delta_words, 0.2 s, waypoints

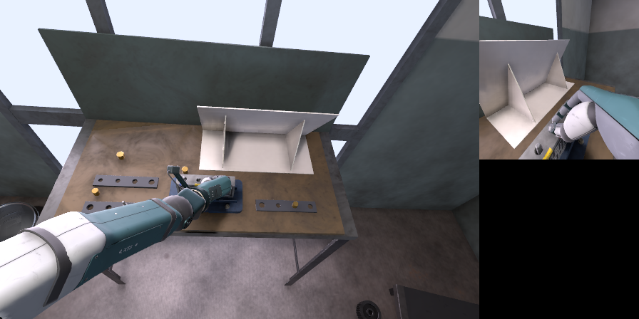R -18 661 407, -17 73 66, 97 0 24, 0, tips 16 38 124, 17 55 125, 6 45 62. Base. Camera 1638, 7 80 59, 100 -9 0

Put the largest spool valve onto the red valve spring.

R right 0 open 1t501502499i500497500m500500500
